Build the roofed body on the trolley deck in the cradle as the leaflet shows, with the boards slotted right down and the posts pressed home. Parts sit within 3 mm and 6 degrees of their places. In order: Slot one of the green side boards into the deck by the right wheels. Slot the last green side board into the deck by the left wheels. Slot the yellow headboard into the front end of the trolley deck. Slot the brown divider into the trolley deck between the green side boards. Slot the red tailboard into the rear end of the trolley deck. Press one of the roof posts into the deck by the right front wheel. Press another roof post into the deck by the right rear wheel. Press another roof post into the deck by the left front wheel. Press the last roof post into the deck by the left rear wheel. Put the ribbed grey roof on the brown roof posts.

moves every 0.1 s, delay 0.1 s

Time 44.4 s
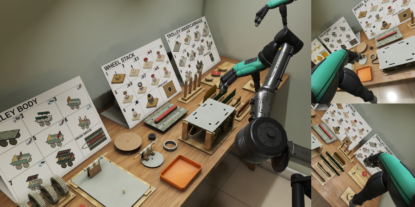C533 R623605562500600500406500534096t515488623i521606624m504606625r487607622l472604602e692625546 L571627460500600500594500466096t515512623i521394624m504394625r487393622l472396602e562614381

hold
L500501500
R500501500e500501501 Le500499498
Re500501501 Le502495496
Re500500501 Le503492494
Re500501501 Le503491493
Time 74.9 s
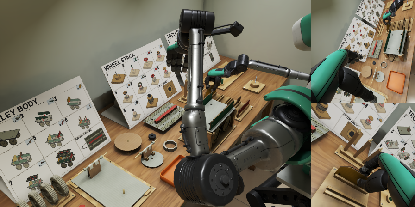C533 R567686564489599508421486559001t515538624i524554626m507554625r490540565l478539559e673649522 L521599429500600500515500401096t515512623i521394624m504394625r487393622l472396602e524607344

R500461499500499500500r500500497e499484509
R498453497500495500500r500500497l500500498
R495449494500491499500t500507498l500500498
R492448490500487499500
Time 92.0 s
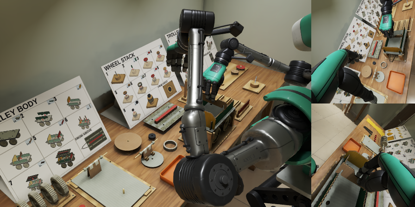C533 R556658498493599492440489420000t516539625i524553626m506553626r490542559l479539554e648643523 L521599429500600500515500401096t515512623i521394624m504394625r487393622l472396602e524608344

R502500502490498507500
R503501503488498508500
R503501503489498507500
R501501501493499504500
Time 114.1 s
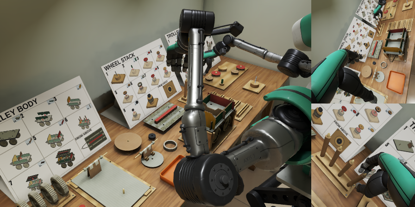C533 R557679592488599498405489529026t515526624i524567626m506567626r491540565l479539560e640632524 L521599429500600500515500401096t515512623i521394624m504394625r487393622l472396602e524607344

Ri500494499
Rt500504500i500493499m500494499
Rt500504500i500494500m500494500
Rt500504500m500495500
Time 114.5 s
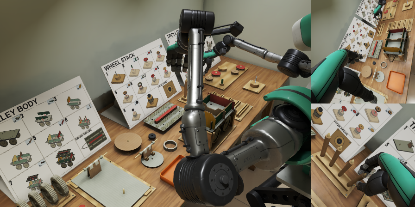C533 R557679592488599498405489529015t515531624i524560625m506561626r491540565l479539560e640632524 L521599429500600500515500401096t515512623i521394624m504394625r487393622l472396602e524607344

Rt500504500i500495500m500495500
Rt500499500i500499500m500494500
R500499500t500501499i500498499m500499499
R500493500t501506498i499496498m500499498l500500499
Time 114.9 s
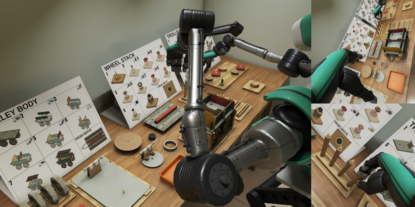C533 R557679592488599498405489529007t515533625i524556626m506554626r491540565l479539560e640632524 L521599429500600500515500401096t515512623i521394624m504394625r487393622l472396602e524607344

R499485500t501511497i499495498m500498498r500500497l501500497
R500476500t501509498i499496499m500499499
R500469499t501507499
R500459497i499495499r500500497l500500498
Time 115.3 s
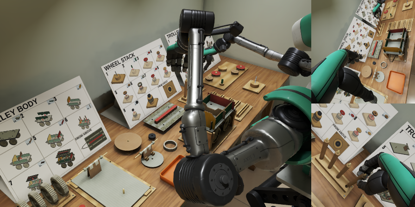C533 R556673592488599499405489529005t514535624i524556626m506553624r491540563l479539557e640630525 L521599429500600500515500401096t515512623i521394624m504394625r487393622l472396602e524607344

R499453492m500498499l500500498e509485507
R497456480t502506498r499500497l500500498e517493507
R495466465i498494498r499501498l500501498e522504506
R494477455t502508497r500501498l500501498e522510504
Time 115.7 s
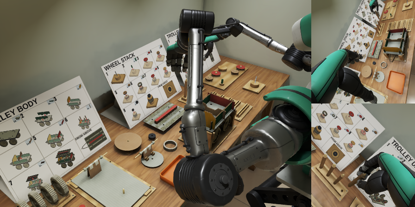C533 R556654588488599499405489529005t514535624i524557626m506553624r490540560l479539555e645626528 L521599429500600500515500401096t515512623i521394624m504394625r487393622l472396602e524607344

R493484451i498493497m500497499r500501498l500501498e519510502
R492488449t502509497r500501498l500501498e514508501
R492488448l500501498
R492487448r500501499
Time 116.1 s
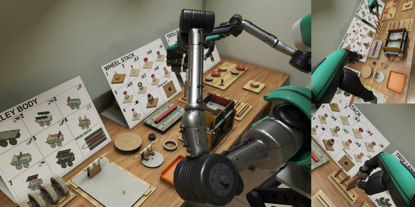C533 R553646564488599499405489530005t515535624i524556626m506552624r490541557l478541552e655630529 L521599429500600500515500401096t515512623i521394624m504394625r487393622l472396602e524608344

R492488449r500501499
R492491449
R491493448
R491495448498499501500
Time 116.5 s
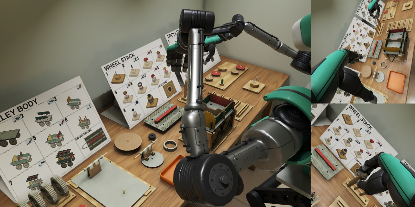C533 R550641544488599499405489530005t515535624i524556626m506552624r490542556l478541551e655631529 L521599429500600500515500401096t515512623i521394624m504394625r487393622l472396602e524608344

R492497448
R492499447499500501500
R491500447499500501500e486501496
R491500447
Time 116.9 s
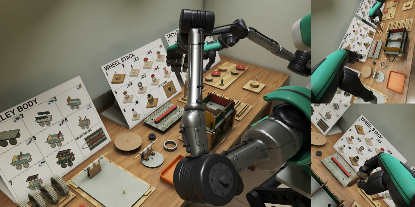C533 R546640518486599497405488530005t515535624i524556626m506552624r490542556l478541551e649633527 L521599429500600500515500401096t515512623i521394624m504394625r487393622l472396602e524607344

R492499448498500501500
R492503450
R493510455
R496522472
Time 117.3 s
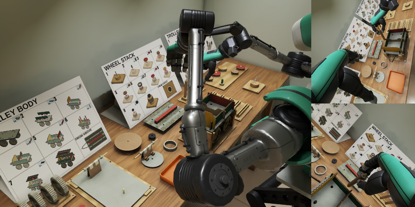C533 R542641499485599496405487530005t515535624i524556626m506552624r490542556l478541551e643634524 L521599429500600500515500401096t515512623i521394624m504394625r487393622l472396602e524607344

R499531489499499500500
R500527497t502507498i499494498m500499499r499501499
R501516500t502506499r499501500
R501507500
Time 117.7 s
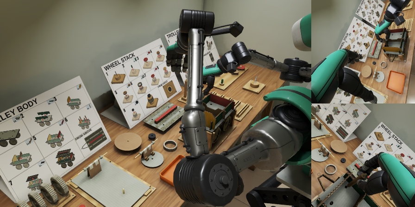C533 R541652491485599495405487529005t515535624i524556626m506552624r490543556l478541551e642641522 L521599429500600500515500401096t515512623i521394624m504394625r487393622l472396602e524607344

Rr500500501
Rl501500501
hold
hold
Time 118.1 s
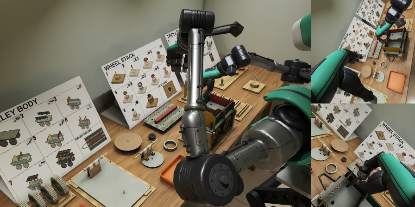C533 R542653491485599495405487529005t515534624i524556626m506552624r490543557l479541552e643641522 L521599429500600500515500401096t515512623i521394624m504394625r487393622l472396602e524607344

hold
R500499501
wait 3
Rm500499500l501499501
hold
hold
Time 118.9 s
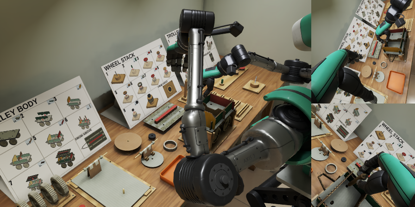C533 R541653491485599495405487529005t515534624i524556626m506553624r490543557l479541553e643641522 L521599429500600500515500401096t515512623i521394624m504394625r487393622l472396602e524607344

Ri499495498l501499501
hold
hold
hold
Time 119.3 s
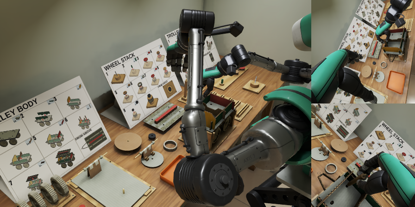C533 R541653491485599495405487529005t515534624i525556626m506553624r490543558l479540553e643641522 L521599429500600500515500401096t515512623i521394624m504394625r487393622l472396602e524607344

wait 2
R497500499501501496500
R495501498501501492500
R496502498500501494500
R499503499
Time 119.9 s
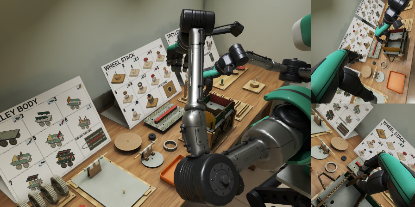C533 R541653491491600496405493530005t515534624i525556626m506553624r490543558l479540553e639639521 L521599429500600500515500401096t515512623i521394624m504394625r487393622l472396602e524607344

R501503500
R501504500
R500505500
R500506500
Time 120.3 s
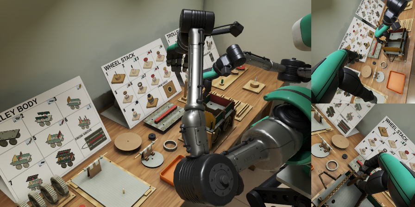C533 R540655490493600496405495531005t515534624i525556626m506553624r490543558l479540553e639639521 L521599429500600500515500401096t515512623i521394624m504394625r487393622l472396602e524607344

R500506500
R500506500
R500505500
R500504500
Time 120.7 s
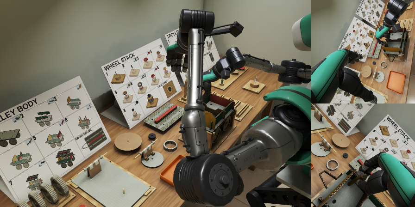C533 R540657490493600495405494531005t515534624i525556625m506552624r490543558l479540553e639641520 L521599429500600500515500401096t515512623i521394624m504394625r487393622l472396602e524607344

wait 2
Rt501505499i499496499l500499501
R500503500t500502500i500499500l500499500
Rt500499500i500501500m500501500l500501500
Rt500499500i500501500m500502500l500501500
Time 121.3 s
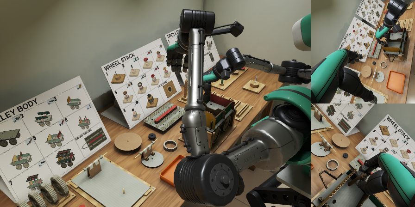C533 R540658490493600496405494531006t515534625i525556626m506552624r490543557l479539553e639641520 L521599429500600500515500401096t515512623i521394624m504394625r487393622l472396602e524607344

Rt500498499i500502499m500503500
Rt500498500i500503500m500503501
Rt500494500i500507500m500508501r500499501l501500501
Rt500493500i499509500m500511501r500498504l501499503
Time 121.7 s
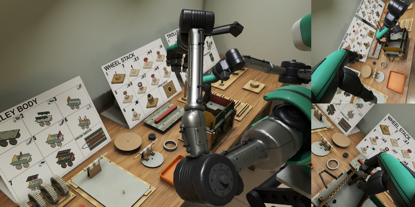C533 R540659490493600495405495531011t515531624i525559625m506555624r490543557l478540553e640641520 L521599429500600500515500401096t515512623i521394624m504394625r487393622l472396602e524607344

Rt500495500m500510501r500500504l500499504
Rt500498500r500500504
Rm500503500r500501503l500500503
Rt500501500r500500502
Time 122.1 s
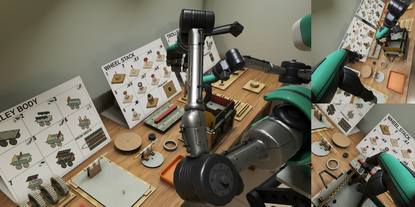C533 R540659490493600495405495531026t515526624i524567625m506566625r490542562l478539557e640641520 L521599429500600500515500401096t515512623i521394624m504394625r487393622l472396602e524607344

R500497500r500500502l501500502
R501484500e496489503
R501469501r500499501
R501460503r500499501
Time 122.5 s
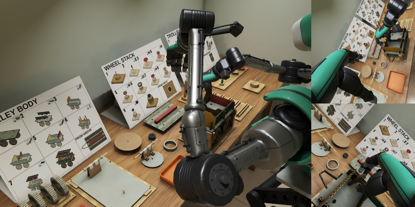C533 R540656490493600496405495531026t515526624i524567625m506567625r490542564l479539559e639639521 L521599429500600500515500401096t515512623i521394624m504394625r487393622l472396602e524607344

R501461509
R504478527r500499501
R506497544501499500500
R507507554501500501500
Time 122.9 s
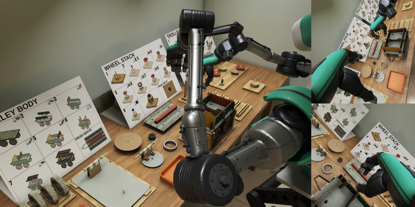C533 R541642499493600496405494530026t515527624i524567625m506567625r490540566l479539560e640633524 L521599429500600500515500401096t515512623i521394624m504394625r487393622l472396602e524607344

R507509555
R506509554500500501500
R505509554
R505510554501500501500
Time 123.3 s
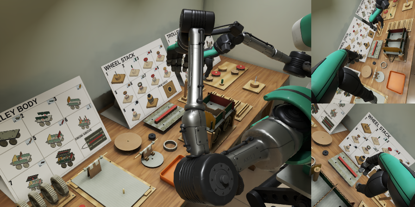C533 R544645520492600496405493530026t515527624i524567625m506567625r490540566l479539560e647634526 L521599430500600500515500401096t515512623i521394624m504394625r487393622l472396602e524607344

R506510553
R506508553501500501500e508496503
R506507553e505494503
R507507554501500502500
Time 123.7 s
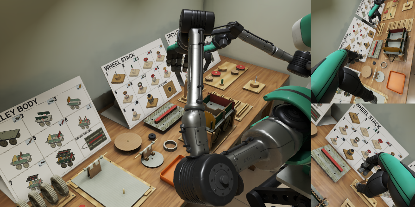C533 R546649546491600497405492530026t515527624i524567625m506567625r490540566l479539560e651633528 L521599429500600500515500401096t515512623i521394624m504394625r487393622l472396602e524608344

R507508554
R507508554
R506510551501500501500
R505516542
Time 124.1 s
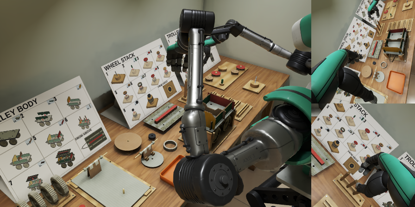C533 R548653567489599497405491529026t515527624i524567625m506567625r490540566l479539560e649631528 L521599429500600500515500401096t515512623i521394624m504394625r487393622l472396602e524608344

R503522532
R502525519
R501522508
R500514502
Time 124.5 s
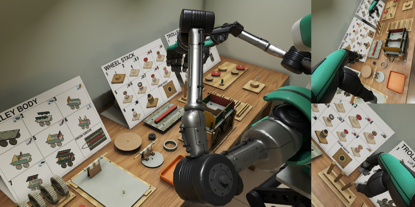C533 R550663582489599497405490529026t515527624i524567625m506567625r490540566l479539560e643630526 L521599429500600500515500401096t515512623i521394624m504394625r487393622l472396602e524608344

hold
hold
hold
hold
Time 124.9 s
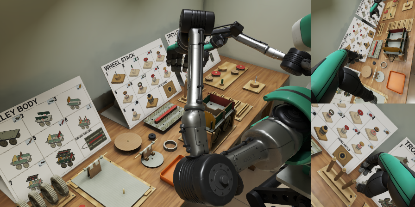C533 R550665582489599498405490529026t515527624i524567625m506567625r490540566l479539560e643631526 L521599429500600500515500401096t515512623i521394624m504394625r487393622l472396602e524608344

hold
R500507500501500501500
R499515501
R500519501
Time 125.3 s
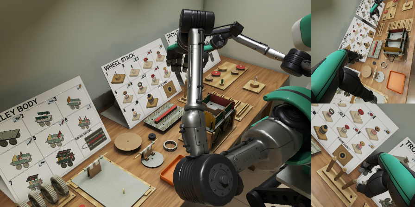C533 R550667583488599499405489529026t515527624i524567625m506567625r490540566l479539560e643632526 L521599429500600500515500401096t515512623i521394624m504394625r487393622l472396602e524608344

R500520500
R499518500
R499516500
R500512499
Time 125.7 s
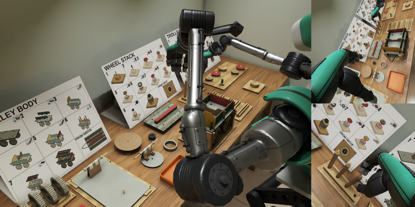C533 R550676583488599499405489529026t515527624i524567625m506567625r490540566l479539560e643635524 L521599429500600500515500401096t515512623i521394624m504394625r487393622l472396602e524608344

R501509500
hold
R500501500
hold
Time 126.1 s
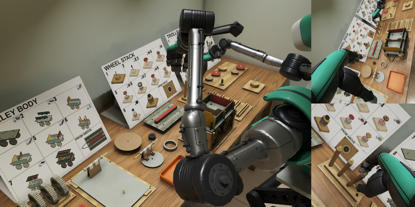C533 R550679583488599499405489529026t515527624i524567625m506567625r490540566l479539560e642636524 L521599429500600500515500401096t515512623i521394624m504394625r487393622l472396602e524608344

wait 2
Rt500503500i500498500m500498500
Rt500505500i500496500m500495500
Rt500505500
Rt500505500i500496500m500495500
Rt500504500i500496500m500495500
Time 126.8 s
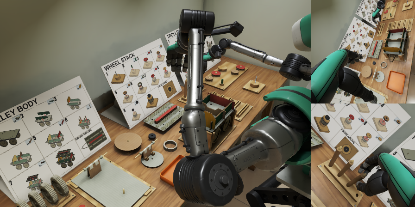C533 R550679583488599499405489529017t515531624i524564625m506563625r490540566l479539560e642636524 L521599429500600500515500401096t515512623i521394624m504394625r487393622l472396602e524608344

Rt500504500i500496500m500495500
Rt500504500i500496500m500495500
Rt500505500i500496500m500495500
R500498500t501500500i499500500m500495500
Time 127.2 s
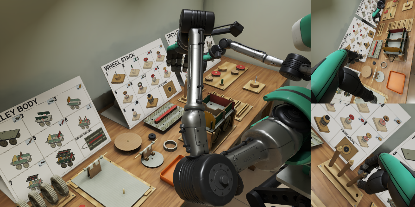C533 R550679583488599499405489529008t515535625i524560625m506557625r490540566l479539560e642636524 L521599429500600500515500401096t515512623i521394624m504394625r487393622l472396602e524608344

R500492500t500499500m500495500
R501484500t501504499i499497500m500500499
R501476500t501510498i500495499m500499499r500500499l500500499
R501469499t501509498r500500497l500500497
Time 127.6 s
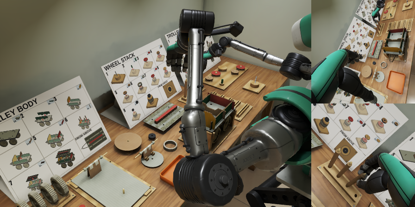C533 R550675583488599499405489529007t515534625i523560626m507553625r490540566l479539560e643635524 L521599429500600500515500401096t515512623i521394624m504394625r487393622l472396602e524608344

R501459497i499495498m499497499l501500497e504483506
R501452493t501507498i499494498r500500497e506481507
R503455480r500500497l501501497
R505464466t501508497m500499499
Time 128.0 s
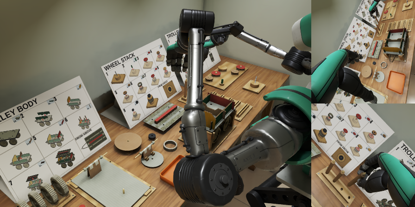C533 R550658582488599499405488529004t515537625i524560626m506552624r490540563l479539557e645629527 L521599429500600500515500401096t515512623i521394624m504394625r487393622l472396602e524607344

R507472457t502509497i498493498r500500497l500500498
R507478452t502509497i498492497r500501497l500500498
R507482450t503509497l500500498
R508485449r500501498l500501498
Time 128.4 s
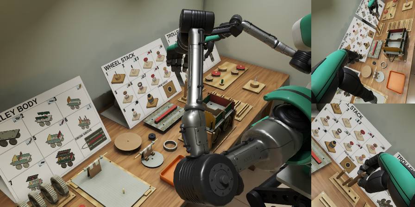C533 R553644561487599500405488529003t514538624i524559626m506552624r490541559l479540553e657631529 L521599429500600500515500401096t515512623i521394624m504394625r487393622l472396602e524607344

R509489449498500500500r500501498e516502501
R509492449l500501499e514502501
R508496448498499501500e510504500
R507500447497499501500r499501499l500501499
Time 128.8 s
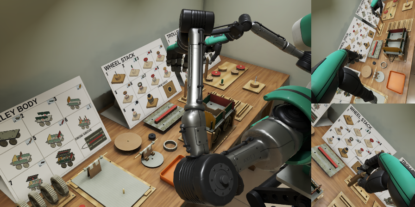C533 R557640542487599499405488530003t514538624i524560626m506552624r490541557l479540552e662632529 L521599429500600500515500401096t515512623i521394624m504394625r487393622l472396602e524607344

R506503448
R506509452498500500500
R504521469
R502532487
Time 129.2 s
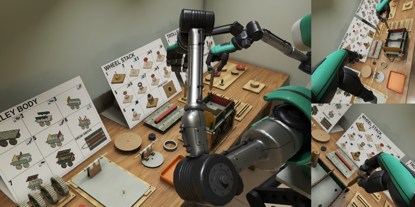C533 R560642518485599497405487530003t514538624i524560626m506552624r490542556l478541551e665636528 L521599429500600500515500401096t515512623i521394624m504394625r487393622l472396602e524608344

R501527497
R501516500
R500507500t503509497i498491497r500501500
hold
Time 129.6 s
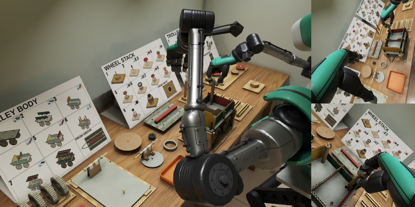C533 R560652516486599496405487530003t514538624i524560626m506552624r490542556l478541551e668640527 L521599430500600500515500401096t515512623i521394624m504394625r487393622l472396602e524608344

hold
hold
Rm500500501l501499501
Ri499494498
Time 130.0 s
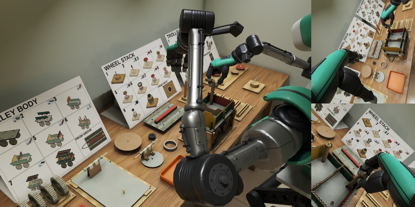C533 R560653516486599496405488530003t514538624i524559626m506552624r490543556l478541551e668640527 L521599429500600500515500401096t515512623i521394624m504394625r487393622l472396602e524608344

hold
Rl501499501
hold
Rm500500499r500500499
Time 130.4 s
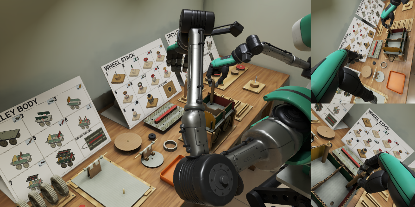C533 R560653516486599496405488530003t515538624i525560626m506552625r490543557l479540552e668640527 L521599429500600500515500401096t515512623i521394624m504394625r487393622l472396602e524608344

hold
hold
hold
R501503500500500501500
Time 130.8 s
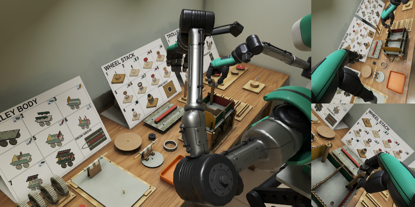C533 R560653516486599496405488530003t515539624i525560626m506552624r490543556l479540552e668640527 L521599429500600500515500401096t515512623i521394624m504394625r487393622l472396602e524608344

R501505499499500501500
R501506499
R501506500
R501506500
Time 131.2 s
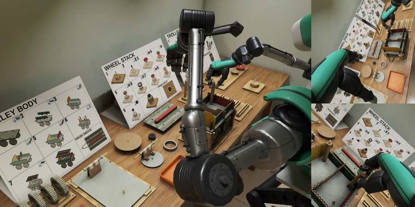C533 R560655516485599495405487530003t515539624i525560626m506552624r490543556l479540552e669641526 L521599429500600500515500401096t515512623i521394624m504394625r487393622l472396602e524608344

R501505500
R500505500
R500506500
R500505500
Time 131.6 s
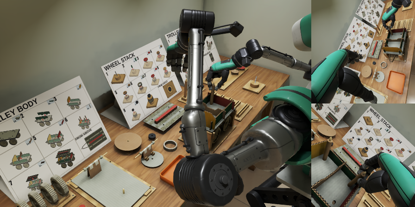C533 R560657516485599495405487530003t515539624i525560626m506552624r490543556l479540552e670642526 L521599429500600500515500401096t515512623i521394624m504394625r487393622l472396602e524608344

R500504500
R500504500
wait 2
Rt502506498i499495498l500499501
Rt501502500i500498500l500500501
Rt500499500i500501500m500501500l500501500
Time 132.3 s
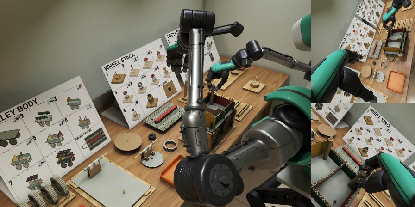C533 R561658516484599495405486530002t515539624i525561626m506552624r490543556l479540552e670643526 L521599429500600500515500401096t515512623i521394624m504394625r487393622l472396602e524608344

Rt500498500i500501500m500502500l500501500
Rt500498500i500502500m500503500
Rt500498500i500502500m500503500
Rt500494500i499505500m500508501r500499502l501500501
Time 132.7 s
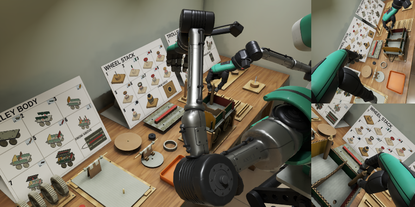C533 R561659516485599495405487530007t514537624i525563626m506554624r490543556l478540552e670643526 L521599429500600500515500401096t515512623i521394624m504394625r487393622l472396602e524608344

Rt501491500i499506499m500511501l501499504
Ri499503499m500510501r500498506l501499503
Rt500495501r500499504
Rl500500502
